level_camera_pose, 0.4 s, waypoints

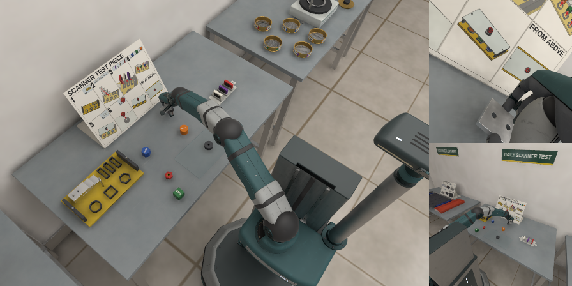R -167 1270 978, 0 100 0, -55 0 84, 22, tips 17 21 106, 17 72 107, 6 45 64. Base. Camera 1301, 4 85 53, 100 -5 0
R458818495500600500445500584022t500500500i500500500m500500500 B500500500

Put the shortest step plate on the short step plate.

R458815495500600500445500584007t500504499i501497500
